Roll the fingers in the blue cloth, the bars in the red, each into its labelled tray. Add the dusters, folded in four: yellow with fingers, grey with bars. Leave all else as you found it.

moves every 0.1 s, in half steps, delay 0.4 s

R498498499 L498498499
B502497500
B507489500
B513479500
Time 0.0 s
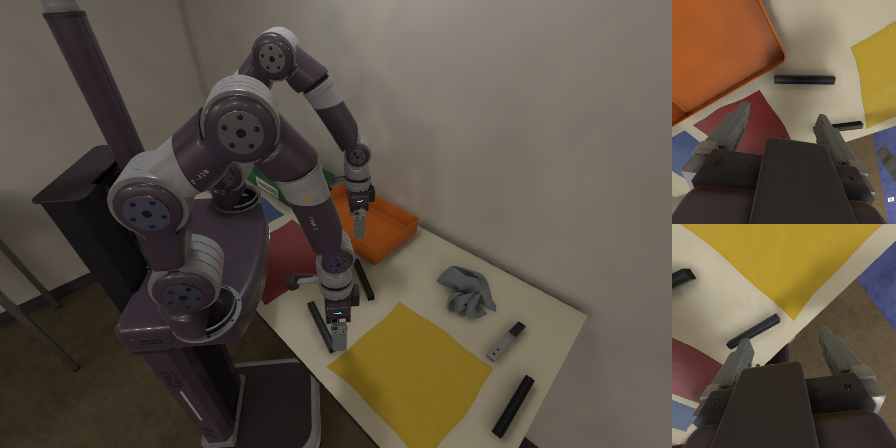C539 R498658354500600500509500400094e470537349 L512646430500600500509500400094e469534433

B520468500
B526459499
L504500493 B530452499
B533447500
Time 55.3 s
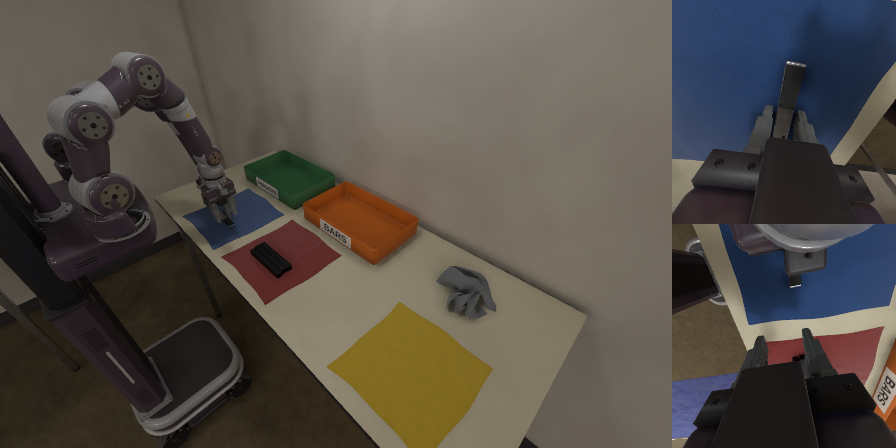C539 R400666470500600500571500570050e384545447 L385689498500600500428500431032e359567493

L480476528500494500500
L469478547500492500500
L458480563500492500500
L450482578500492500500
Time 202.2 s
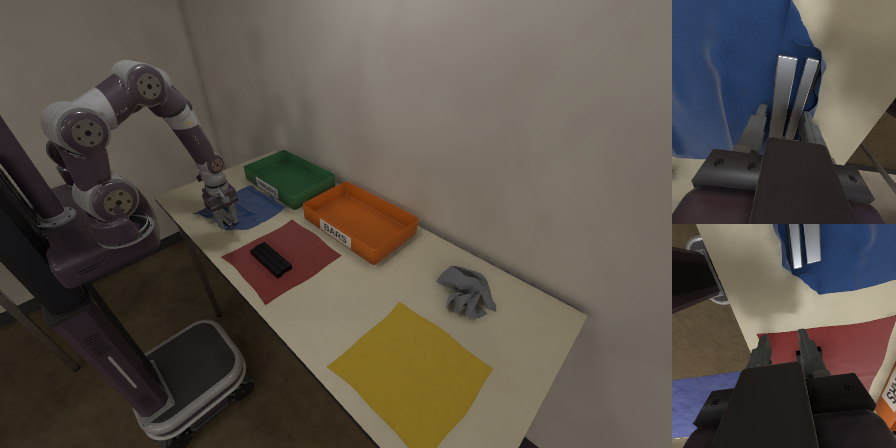C539 R403669463500600500572500570040e387548440 L385688501500600500428500431047e365564495

L497498497500500500495
L495498497
hold
L497498497
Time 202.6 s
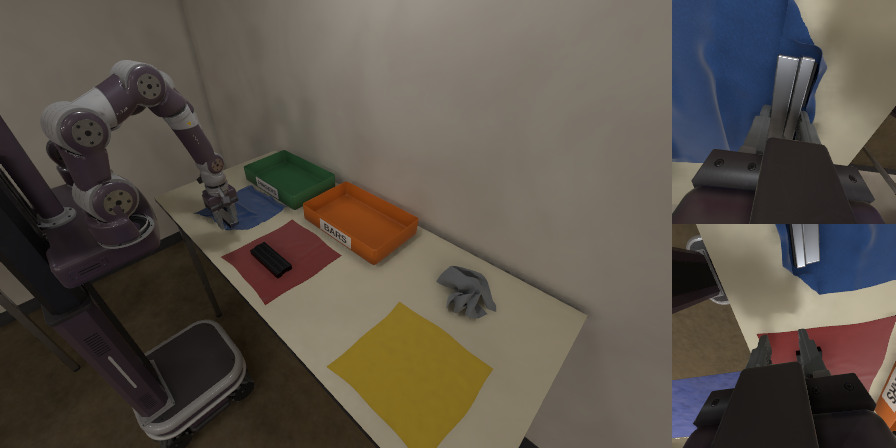C539 R403669463500600500572500570040e387548440 L385690501500600500428500431038e366565495

hold
L499498498500500500481
hold
L498498499
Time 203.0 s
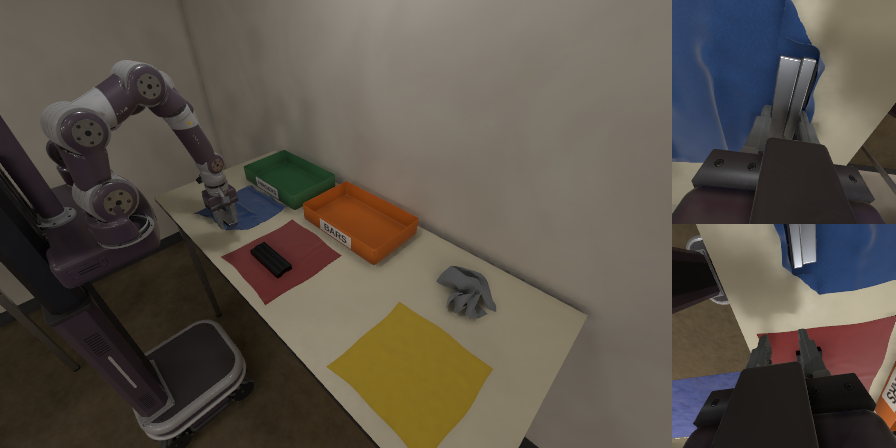C539 R403669463500600500572500570040e387548440 L384690501500600500428500431036e366565495

hold
hold
hold
hold
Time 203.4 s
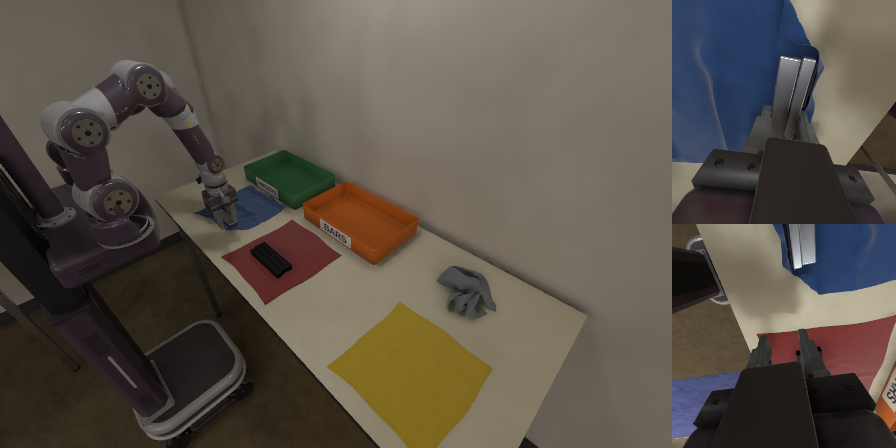C539 R403669463500600500572500570040e387548440 L384690501500600500428500431035e366565495

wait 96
L498490499
L496482499
L498476499
L499476502
L506474508
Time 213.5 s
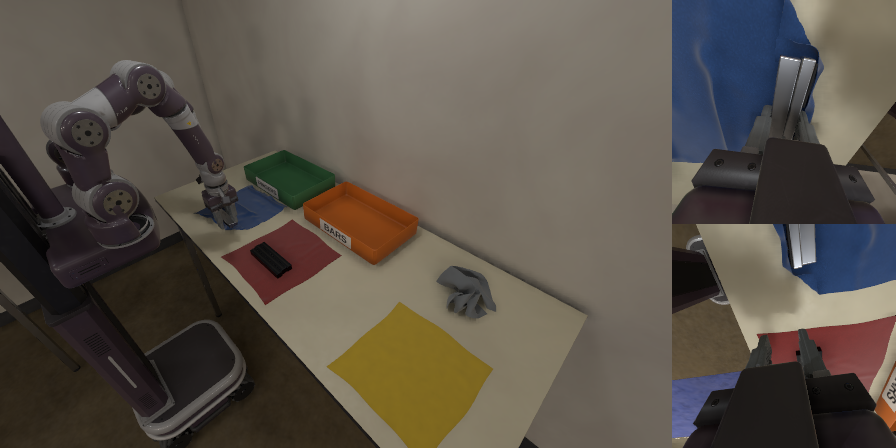C539 R403669463500600500572500570040e387548440 L384690501500600500428500431035e366565495

L510474511
L518474517
L521476520
L518480517
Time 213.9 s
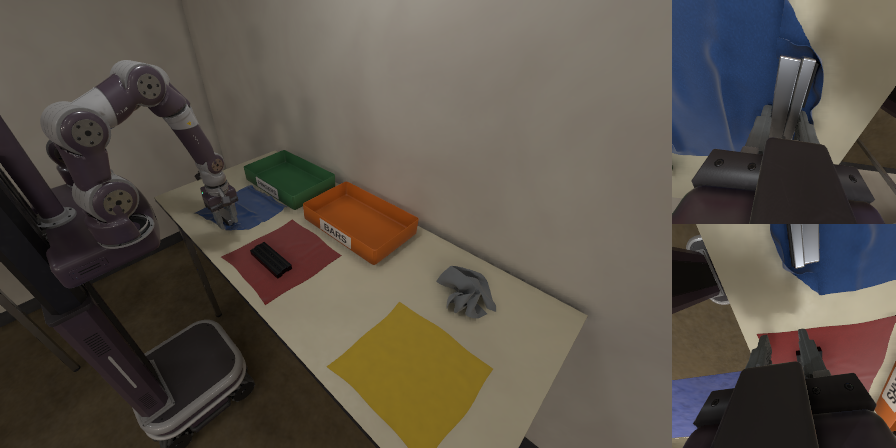C539 R403669463500600500572500570040e387548440 L385685501500600500428500431035e364561494

L512486509
L507490504
hold
hold
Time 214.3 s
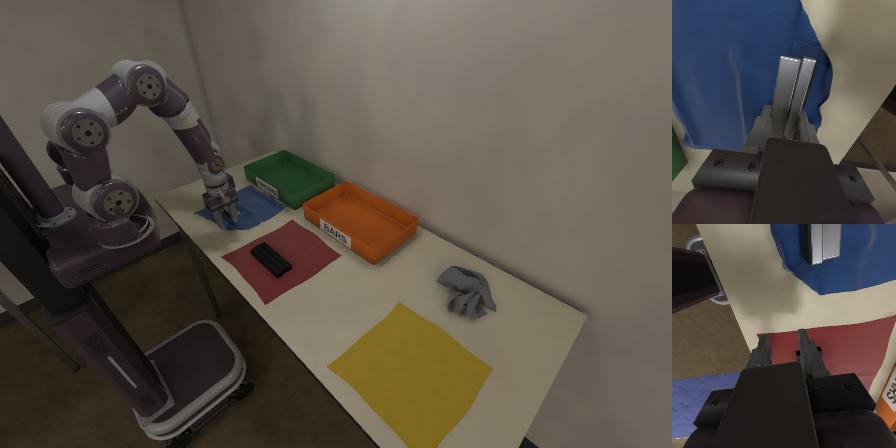C539 R403669463500600500572500570040e387548440 L388681505499600500428499431035e362559495

L498498499
hold
hold
hold
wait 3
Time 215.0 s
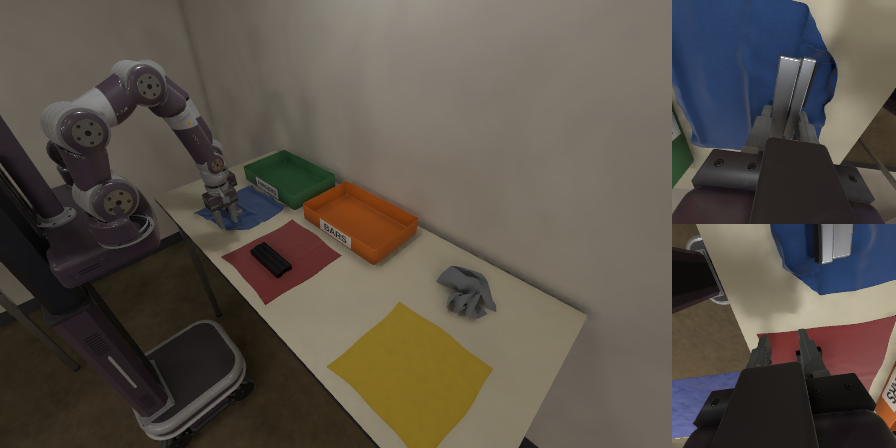C539 R403669463500600500572500570040e387548440 L390679506500600500428500431035e362559496

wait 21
L501498502
L516500519
L531502537
L538504545
L536506543
L531508537
L527512530
L524516527
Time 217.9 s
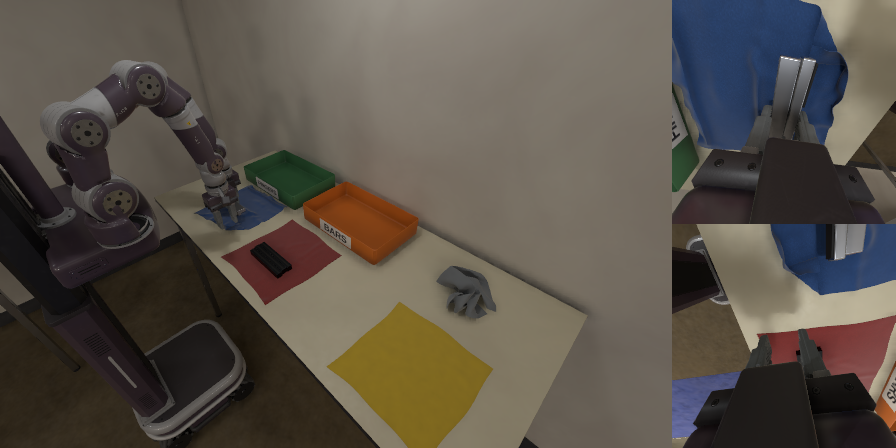C539 R403669463500600500572500570040e387548440 L394680511499600500428499431035e363563499

L522520525
L517522521
L512522516
L506516508
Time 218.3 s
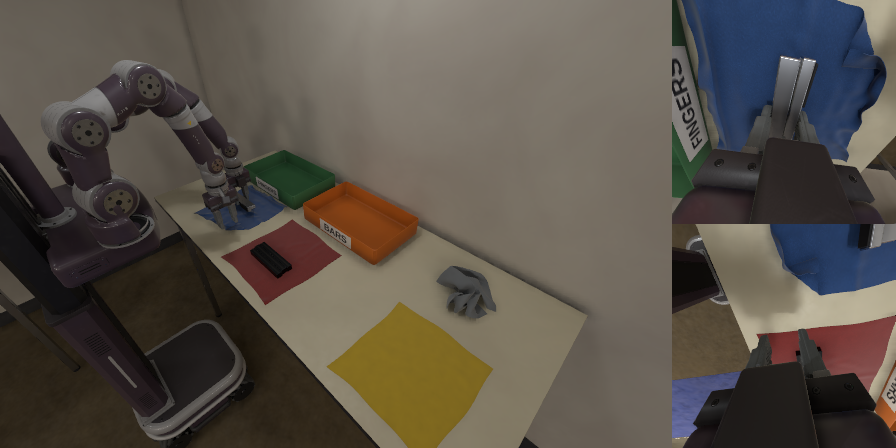C539 R403669463500600500572500570040e387548440 L401683519499600500428499431035e365569503

L499510502
L496506499
L499502498
hold
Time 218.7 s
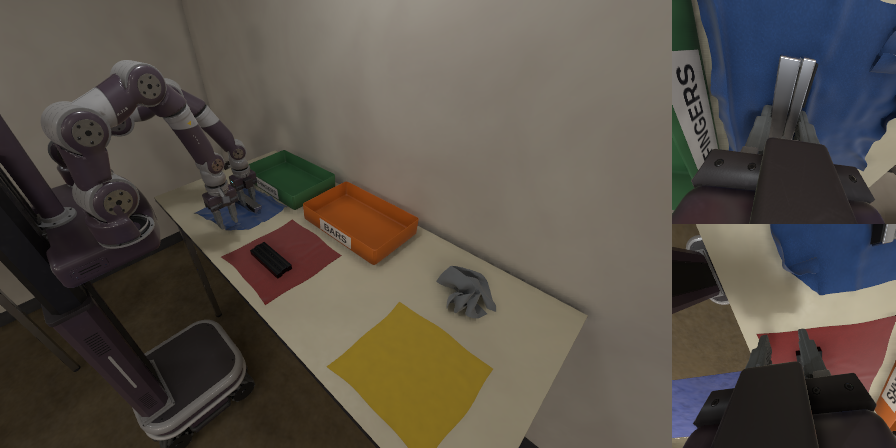C539 R403669463500600500572500570040e387548440 L405688523499600500428499431035e367575505

hold
L498498499
hold
hold
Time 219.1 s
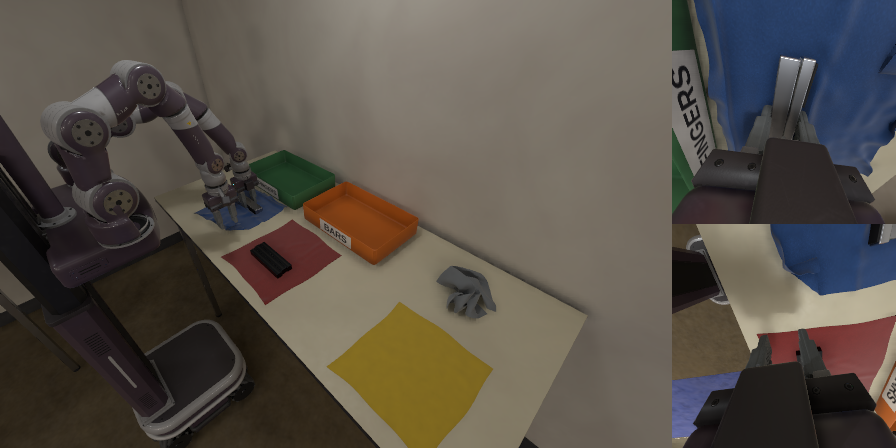C539 R403669463500600500572500570040e387548440 L405690523500600500428500431035e367576505

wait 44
L498498499501500498514
L498498499501500498511
hold
hold
hold
hold
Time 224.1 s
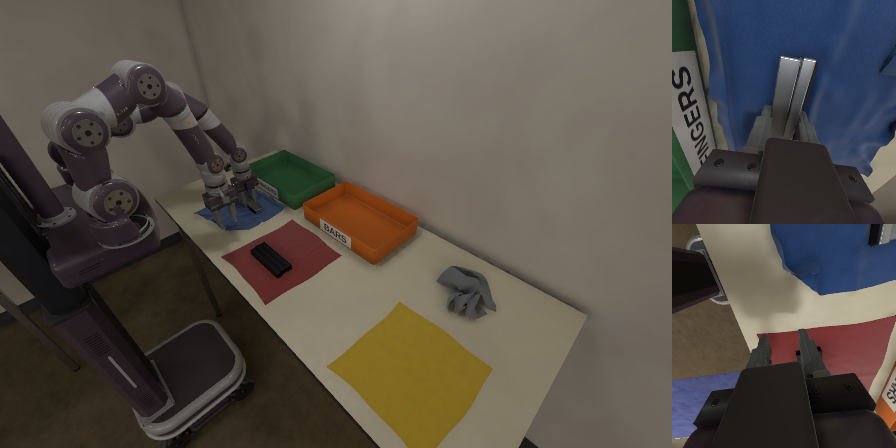C539 R403669463500600500572500570040e387548440 L405690523500600500428500431049e367576505

L496480499
L496462499
L499456498
R498498499500500500505 L497460497499500502503
R500500506 L485466496
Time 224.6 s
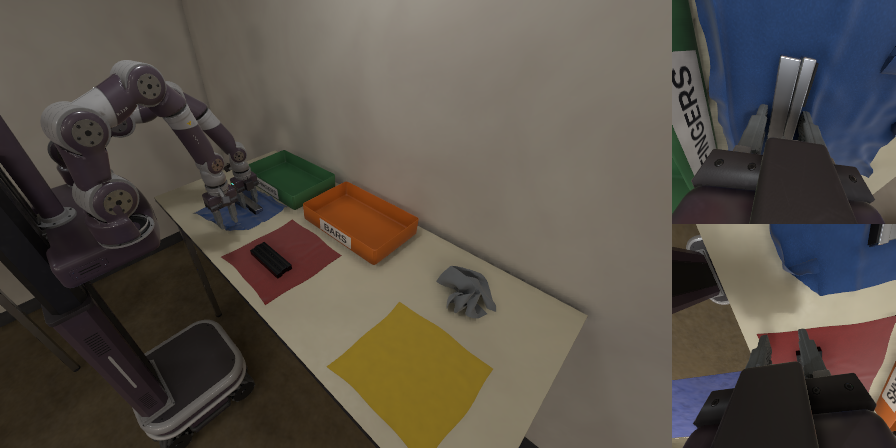C539 R403669463500600500572500570040e387548440 L405689523500600500428500431046e367576505

R502504517 L466470495500500500495
R500506531 L442472491
R499506541 L423472487500500500497
R500506548 L411474484
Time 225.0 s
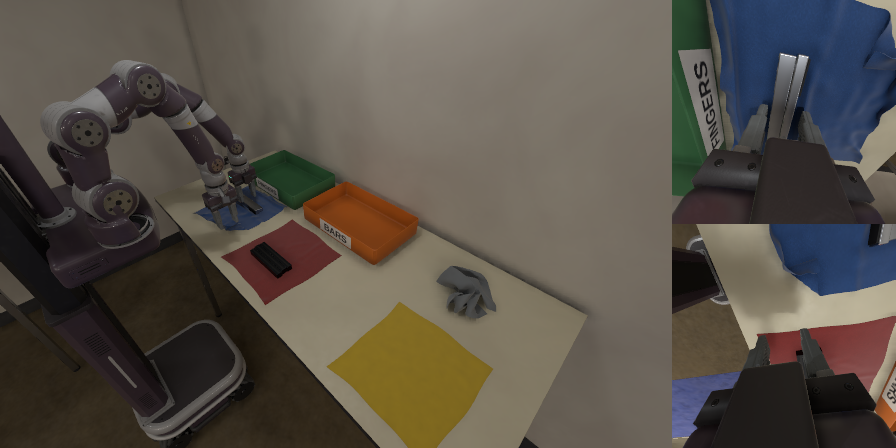C539 R403669464500600500572500570045e387548440 L404681523500600500428500431049e365570504

R500508548502500499505 L408480481
R499508543 L409484477
R496508536502500501503 L416490475499500502497
R495512528 L423498477499500502507
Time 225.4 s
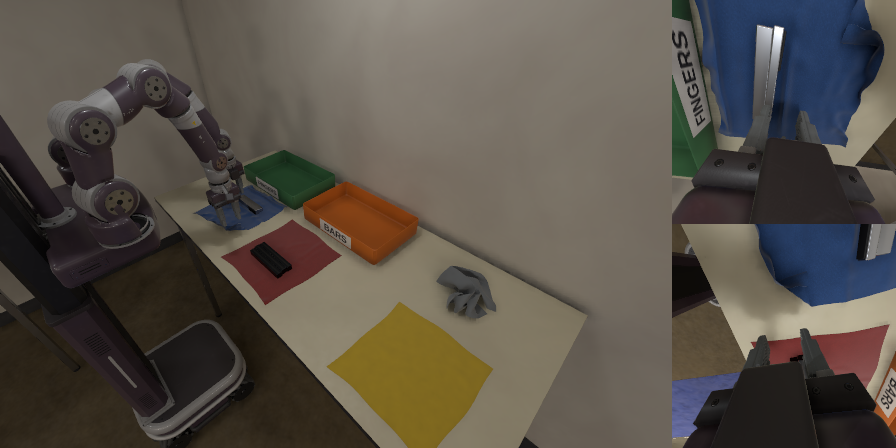C539 R404671470500600499572501570045e387550444 L392675521501600500428501431039e360560504

R492516521500500500503 L431506479
R493516519 L438516477500500500500
R492516514500500500503 L440524476502500499500
R495514511 L446526477
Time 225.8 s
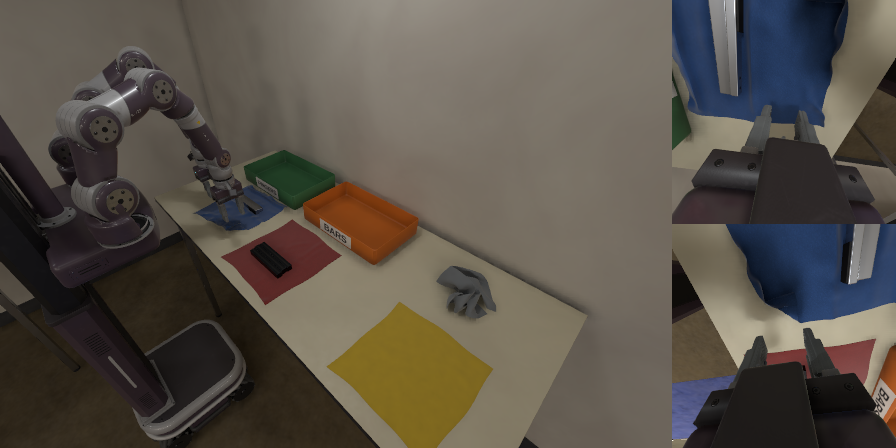C539 R404673479500600500572500570053e387554449 L374673516501600500428501431036e352551503

R497510505 L452524479502500501497
R497504503502500499500 L463520482502500501500
L475514487
R499498498 L484508491
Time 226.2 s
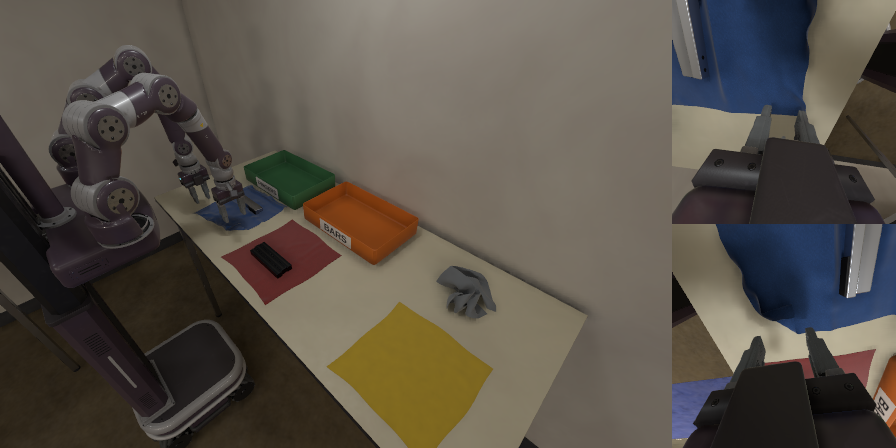C539 R402677483500600499572501570059e387558454 L360678511502600501428502431036e350551505

Le439512465
L499500498501500498500e440508463
Re500502500 Le438508462
hold
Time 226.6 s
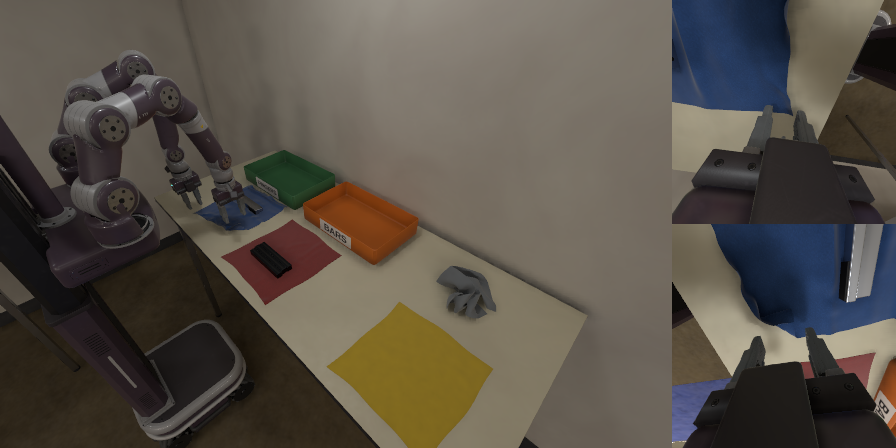C539 R402678484500600500572500570059e387559454 L354681509502600502428502431033e350554506

hold
hold
hold
hold
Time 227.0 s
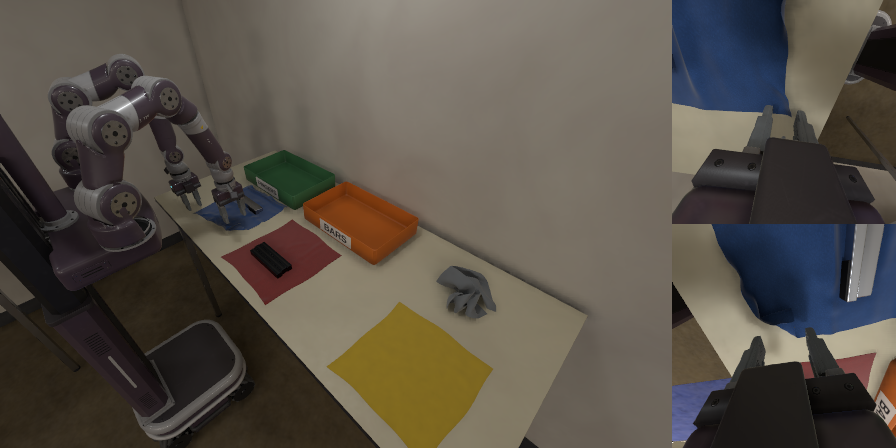C539 R402677484500600500572500570059e387559453 L354681508503600502428504431033e343556502

hold
R497498497
R497498497 L499498498
hold
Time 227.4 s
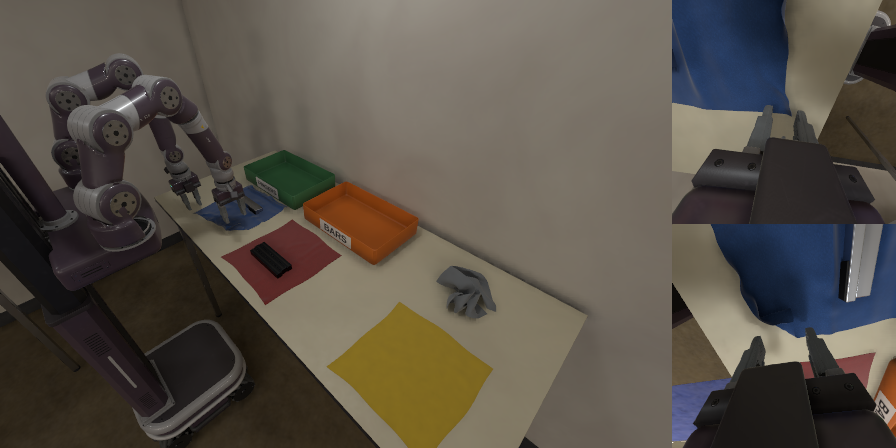C539 R402678484500600500572500570059e387559454 L354681509503600501428503431033e343555501

hold
hold
R499498498500514500503e506496510 L498510499500500500503
R496498499500528500494 L498520499
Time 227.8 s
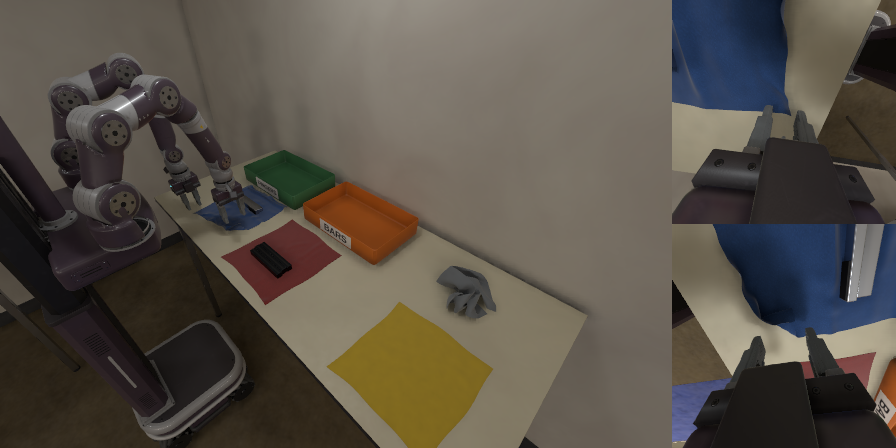C539 R402677484500600500572500570059e387559454 L354681508502600502428503431033e344555502

R498500499500532500500 L500524500501500498494
R498500499500532500497 L500522500
R498498499500534500500 L499518502
R496500499500534500497 L498516501502500499500
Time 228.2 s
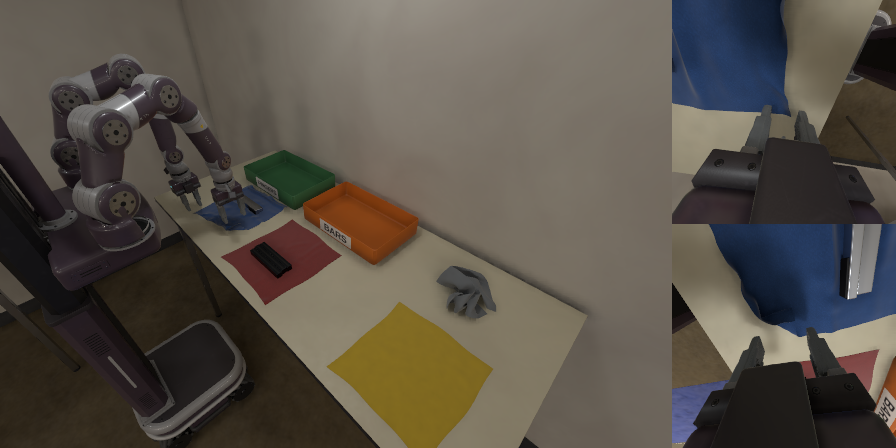C539 R402677483500600500576500565062e387558454 L354683508502600502428503431036e344556502

R496502499500532500500 L498512499
R498502499500532500497 L501508498
R498502499502532501500 L499504498
R498502499502534501497 L498500499500500500503
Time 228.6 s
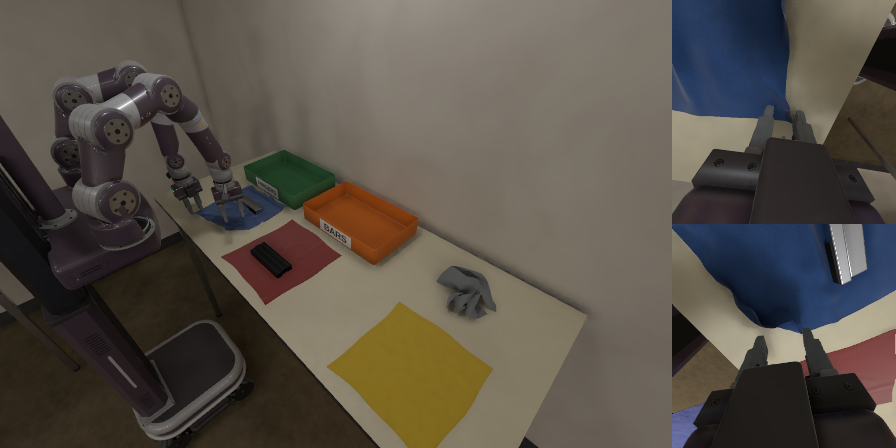C539 R401678484500600500591500542048e387558455 L354688509503600502428504431030e347561504

R498502499500534500500
R498502501500532500497 L501498498500500500496
R496502501500532500500
R496502499500534500497
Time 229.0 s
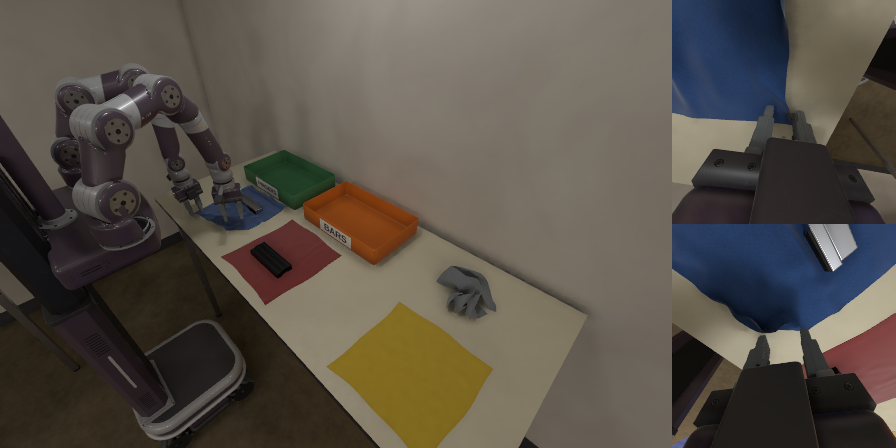C539 R401678484500600500598500522042e387559456 L354689509503600503428504431031e347562504

R498502499500532500500 L498498499
R498504499500532500500
R498506501500534500500
R496508501500536500495
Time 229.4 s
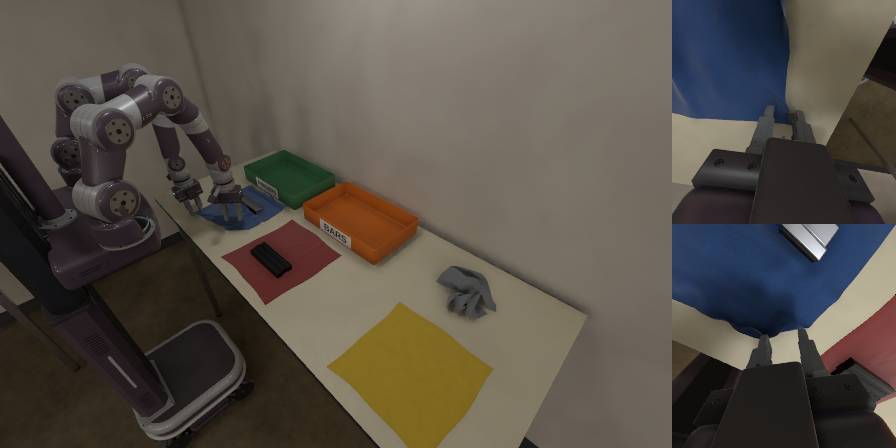C539 R401679484500600500600500497036e387559456 L354689509503600503428504431029e347562504

R496508501500536500500
R496510499500538500500
R498512499500538500500
R498512499500538500497
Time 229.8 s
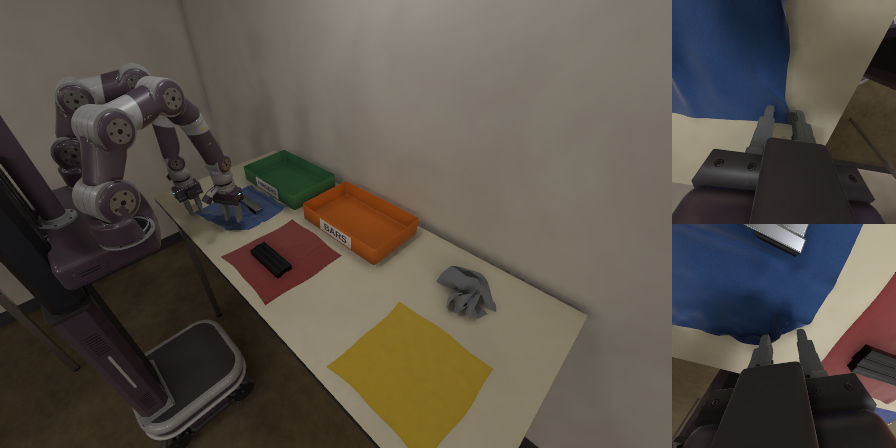C539 R400681485500600500596500473031e387560457 L354689509503600503428504431029e347562504

R498508501501536498500
R498504501502534499500
R498500499502522501500
hold
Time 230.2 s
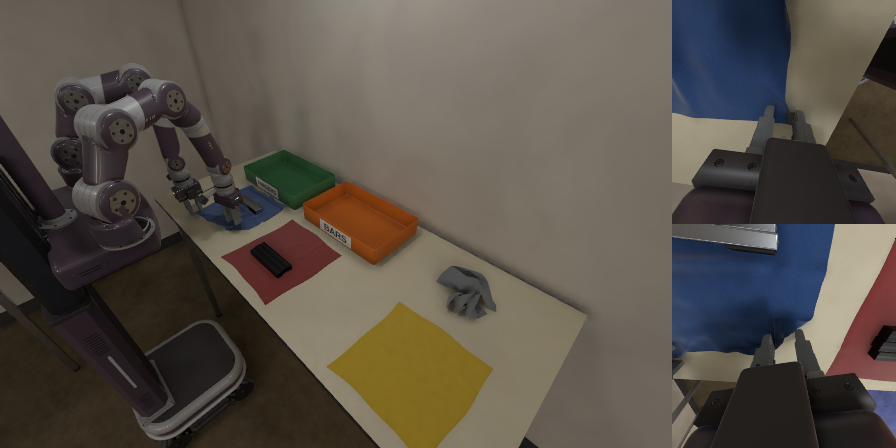C539 R400683485500600499585500448028e388562458 L354689509503600503428504431029e347562504

hold
hold
hold
hold
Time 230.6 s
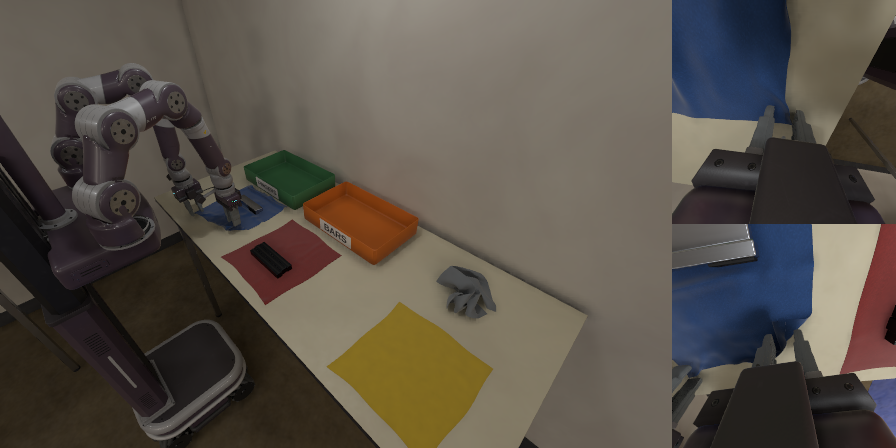C539 R400684485500600500573500431028e388563459 L354689509503600503428504431029e347562504

hold
R500500500
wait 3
R499504502500500500503 L499502498e511504507
R499510504500500500508e503504511 L499506498e509506506
R501514504 L501508498
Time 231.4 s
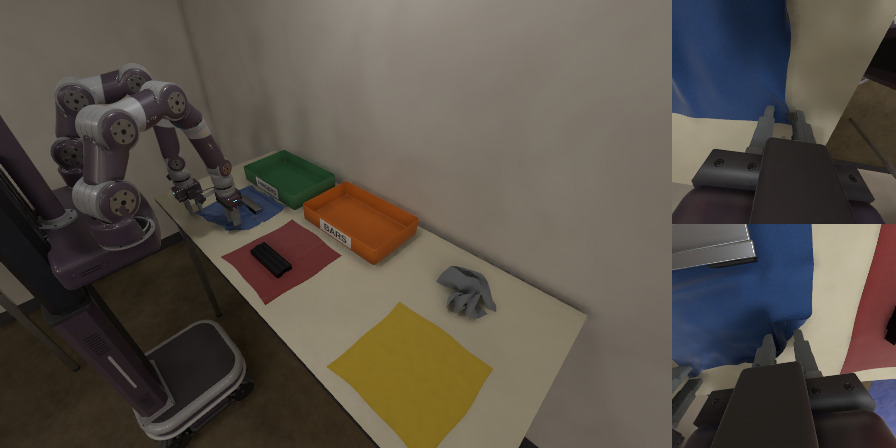C539 R400684486500600500573500432028e388564459 L354689509503600503428504431029e347562504

R499514502 L499506498
R499512502 L499502498
R498516499 L499504498501500498497
R501514498 L498504499500500500490
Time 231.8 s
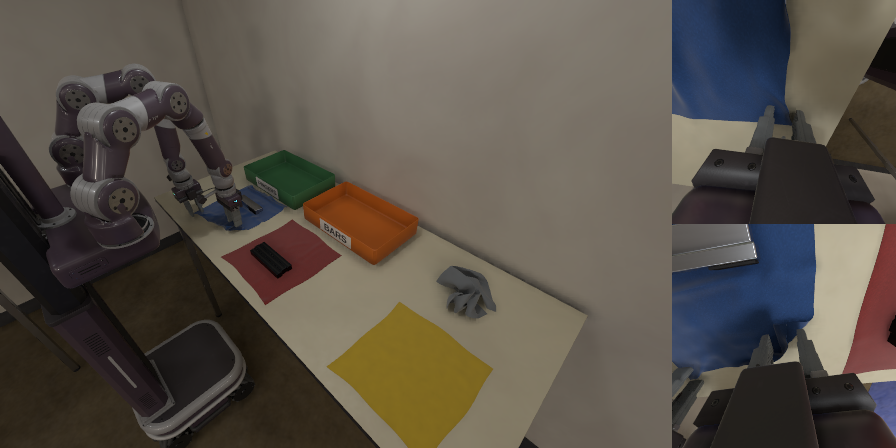C539 R400686486500600500573500432036e388564460 L354690509503600503428504431029e349563505

R501510498 L498504499500500500505
L498504499500500500509
hold
R498498499500500500494 L499504498501500498496
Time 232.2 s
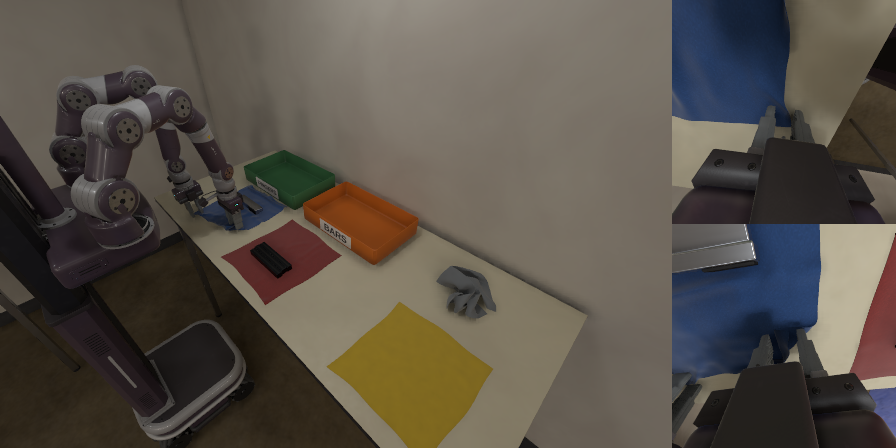C539 R400690487500600500573500432036e389568462 L354691509504600503428504431019e349564505

hold
hold
R501498498 L498504499500500500500
R501498498501500498495 L498504499500500500496
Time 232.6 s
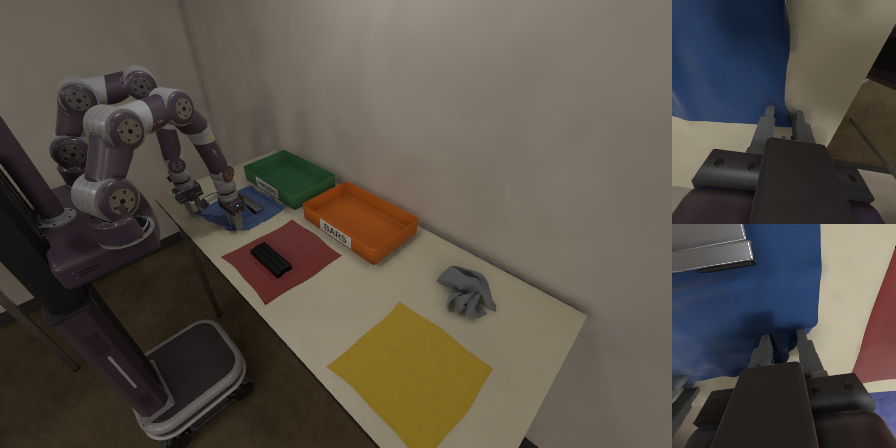C539 R400690487500600500573500432032e389569462 L354691509503600503428504431024e349564505

hold
R499498498500500500500
hold
R500498500
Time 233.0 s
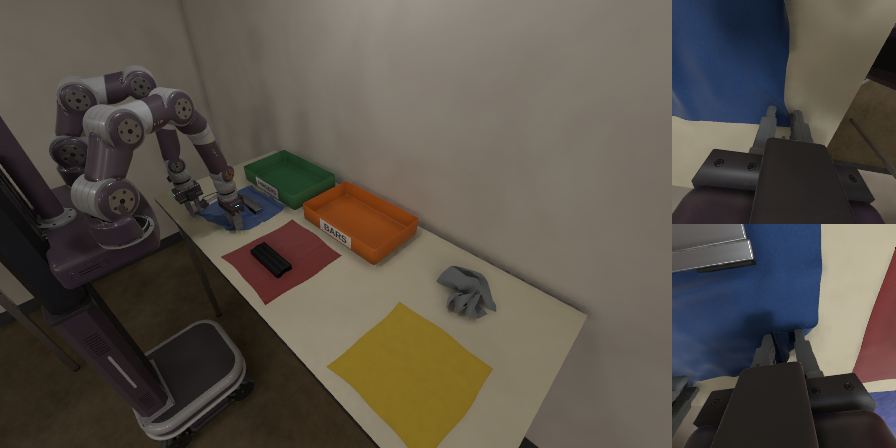C539 R400690487500600500573500432025e389569462 L354691509503600503428504431020e349564505

hold
hold
hold
R499498498500500500494 L499504498500500500495
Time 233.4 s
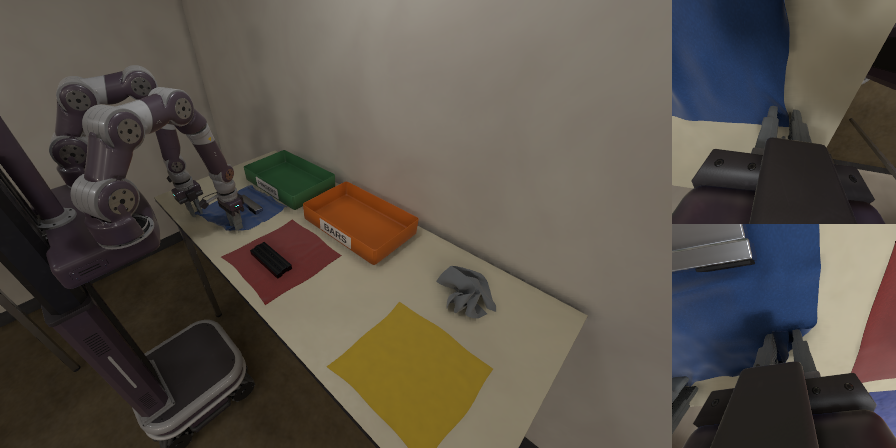C539 R400690486500600500573500432025e389568462 L354691509503600503428504431020e349564505

hold
R501500498500500500490 L499504498501500498493
R501500496
R501500496500500500495 L499504498500500500497
hold
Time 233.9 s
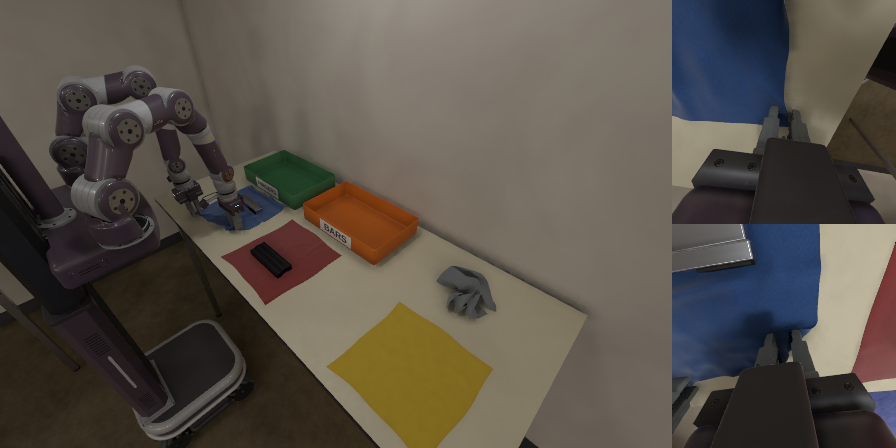C539 R400690486500600500573500432019e389568462 L354691509503600503428504431015e349564505

R501498498
R501498498500500500497 L497504497500500500497
hold
R501498498500500500505
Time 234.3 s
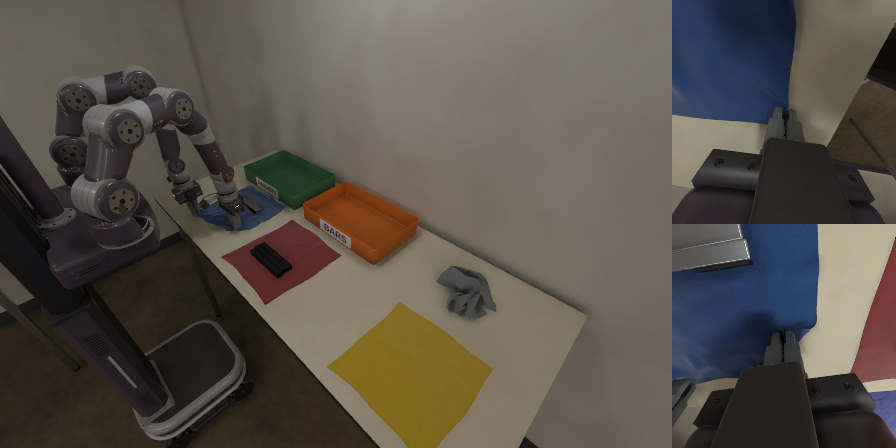C539 R401690486500600500573500432007e390569462 L354691509503600503428505431007e349564505

R501498498
R501498498500500500495
R499500498 L495506497498500499490
hold
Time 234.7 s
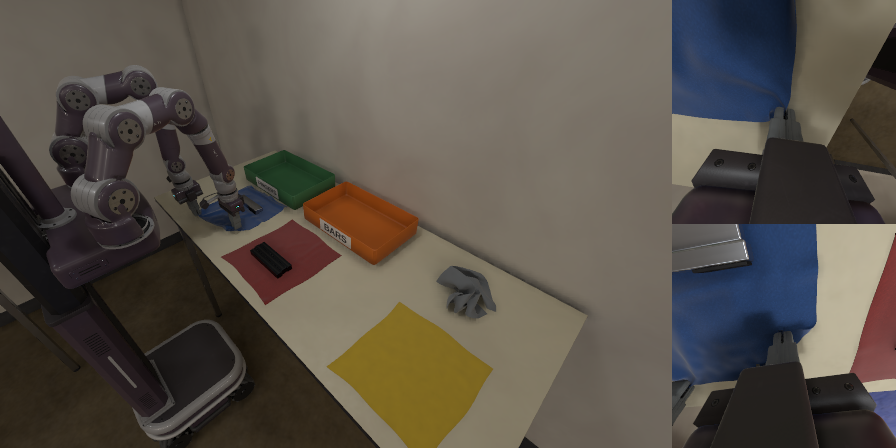C539 R401690486500600500573500432002e390569462 L354691509504600503428505431004e349564505

L495508497499500502500
hold
R501498498
hold
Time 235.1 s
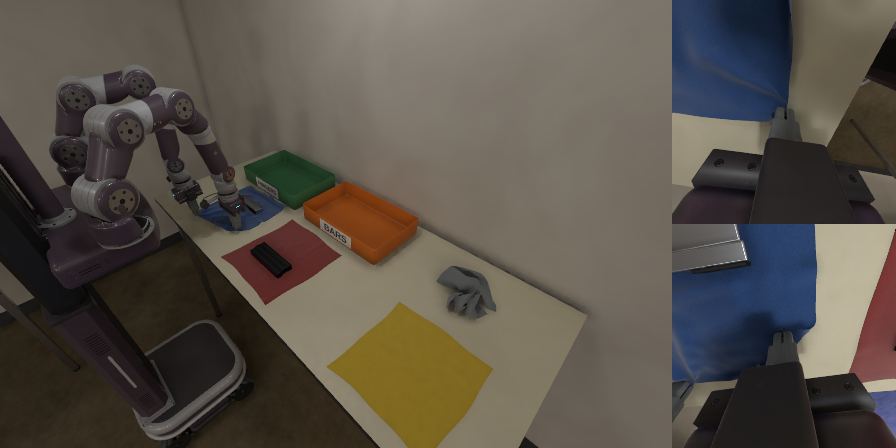C539 R401690486500600500573500432002e390568462 L354691509505600503428506431002e348564505

hold
R496488499 L495496497
R497478497 L495484497
R497476495 L497478497500500500500
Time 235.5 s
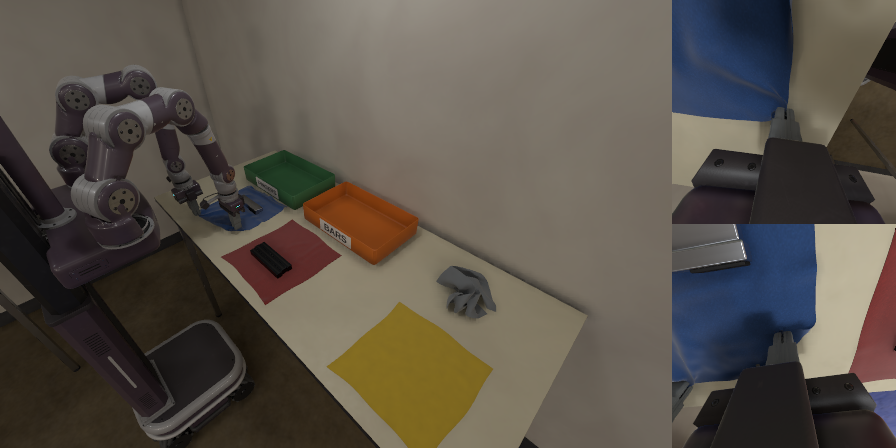C539 R401690486500600500573500432002e390569462 L354691509504600503428505431002e348564505

R495478495 L499476498
R495480488 L498480499
R495482482 L498484501502500499500
R493486473 L495486503503500497500e498488506
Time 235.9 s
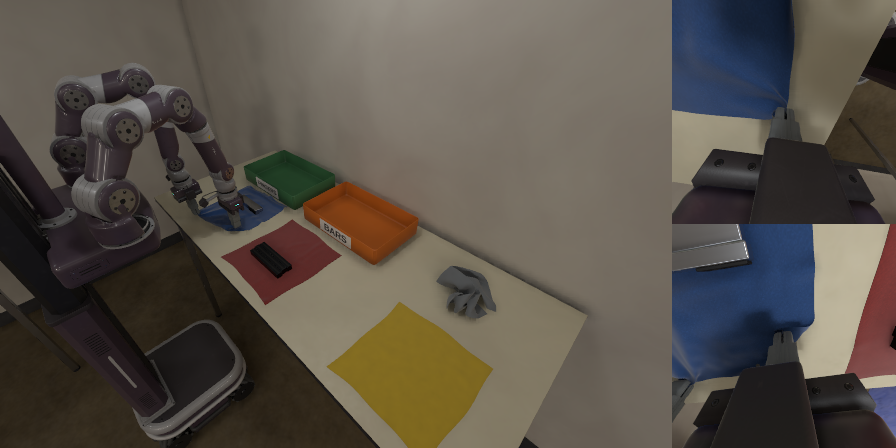C539 R401687485500600500573500432002e389566460 L354688509504600503428505431002e347561504

R489486464 L495488503503500497500e499490504
R486488459 L495490505
R484492458 L493492504502500499500
R484490460 L491492504503500497500
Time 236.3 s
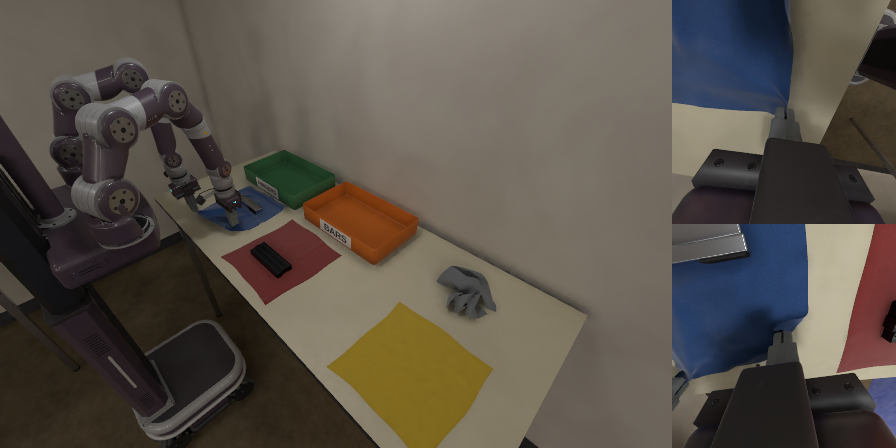C539 R400684483500600500573500432002e389563459 L353685509505600504428506431002e346558503

R482492460 L489494503503500497500
R479498463 L485500500505500497500
R478506465 L484504498507500496500
R478510467 L481506493507498496500
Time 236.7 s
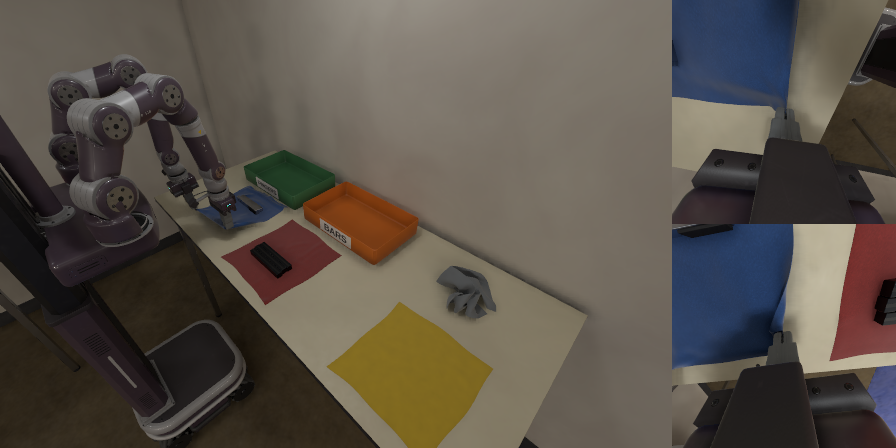C539 R397682474500600501573501431002e388558455 L353683510508600506428509431002e344556504

R478514467 L476506489507498496500
R477514469 L475508487508500494500
R479514470 L473510486510500494500
R481514470 L475510487
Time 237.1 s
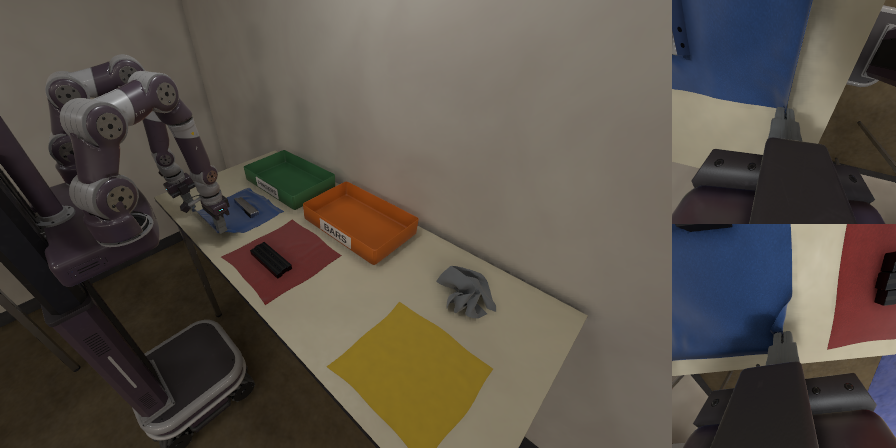C539 R393682469500600501573501431002e386557454 L351683510511599508428514432002e343556504

R483514473 L476510487506498500500
R483516473 L478510488504498499500
R483516473e500512516 L476510487504498499500
R483514473e504510524 L476510487504498499500
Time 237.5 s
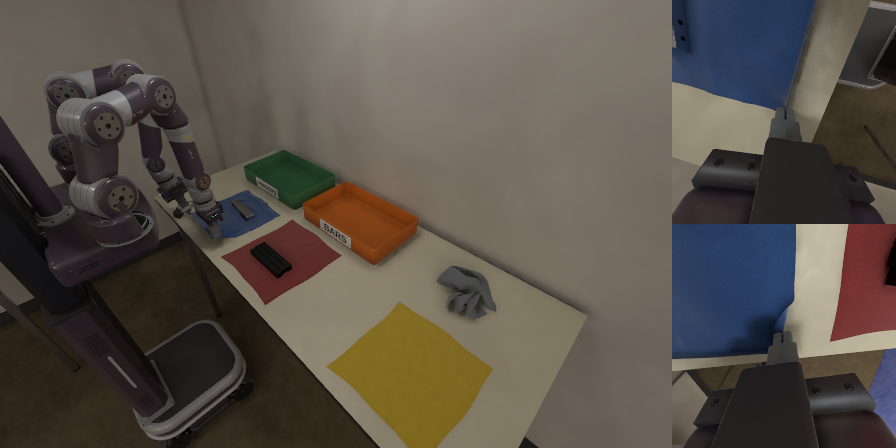C539 R388685465500600501572501431002e384558454 L347685507516598512429520432002e344559503

R484512475e504510524 L478512488504500499500
R489510480e501510513 L483510493504500499500
R494506484e497508503 L487506494504498499500
Re498504501 L490502497504498501500
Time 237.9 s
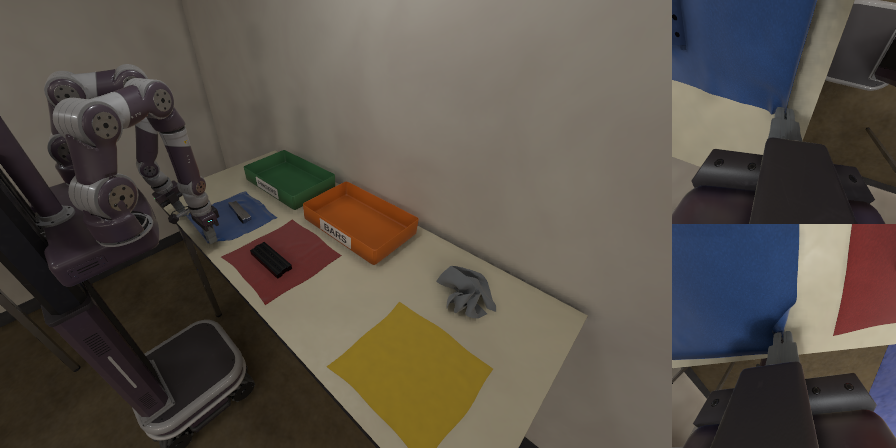C539 R385687462500600501572501431002e382560453 L343687503517597514430522433002e345563503

hold
hold
hold
hold
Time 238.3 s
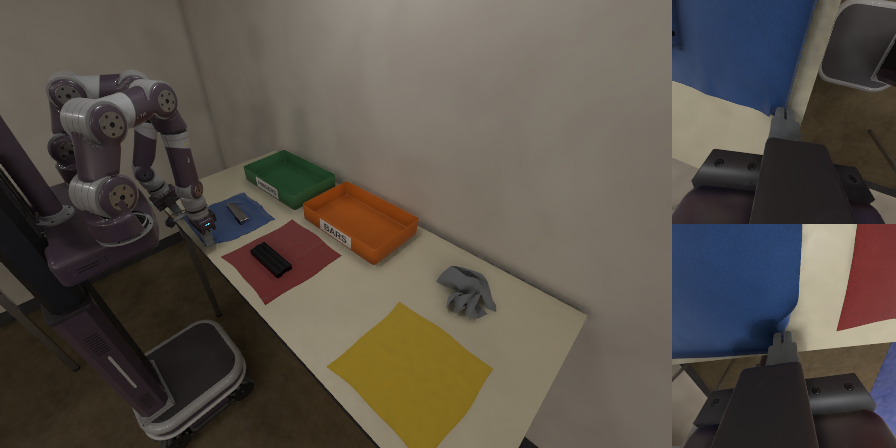C539 R383689460499600501573501431002e382562457 L342689502519597515430525433002e346566502

R498500493496498499514 L494500500501498502515
R495500495496498499512 L496500499501498502512
hold
R498498499501500498503 L499498498502500501505
R500496492 L497492497499500502500
R503494482500500500503 L493486496497500503505
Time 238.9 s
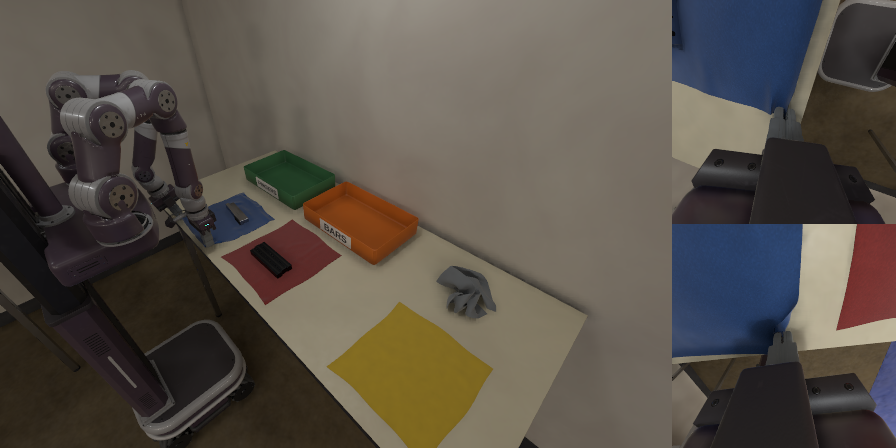C539 R383689459499600500573501431010e382562457 L341689502519597516430524433017e346567502

R504492476 L493480496497500505500
R508490479500498500503 L493476494497500505500
R509480488500486500500 L501466498494500507500
R511468497500474500500 L507460504492500508503
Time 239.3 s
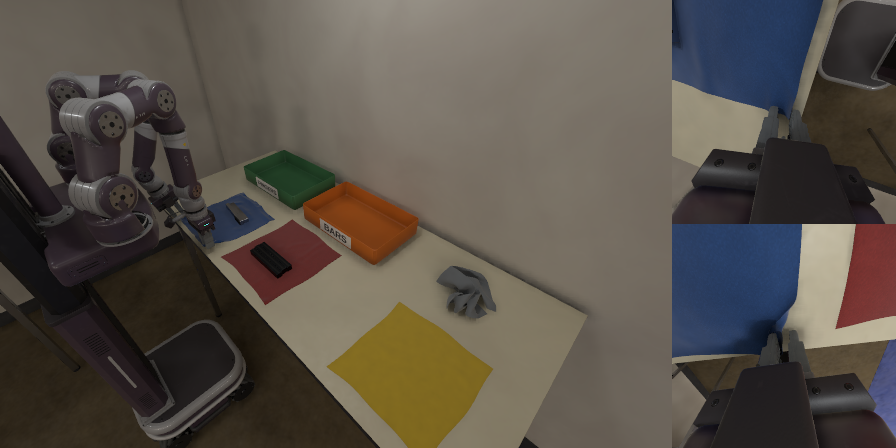C539 R383689459500600500573500431017e382562457 L341689501518597516430524433019e347566501

R516454510500470500503 L520454512489500510500
R521446516498468499505 L529452516491500512500
R525450521498468499500 L536460520491500512500
R527460524500468500500 L540472521491500510500
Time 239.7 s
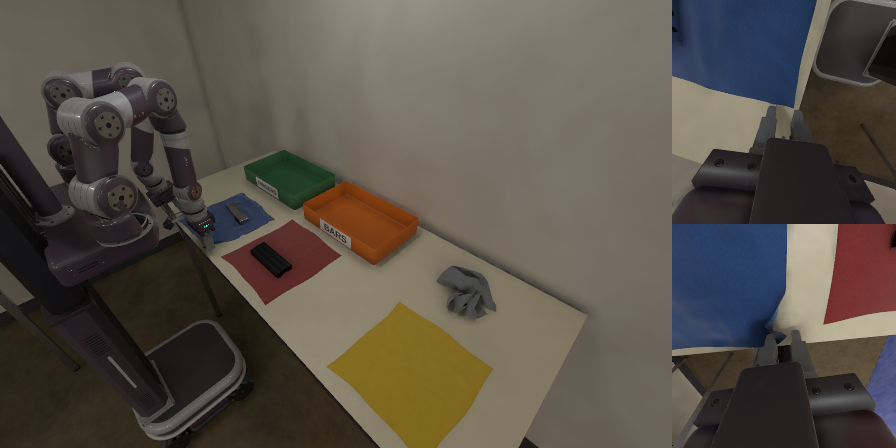C539 R385686455500600500577500436023e384558452 L340683501513598512429518432027e343556500

R528476528500468500500 L541486524492500506500
R530490535500466500500 L543494524495500503504
R532496544500464500500 L548498529
R535496549500464500500 L554498531499500502500
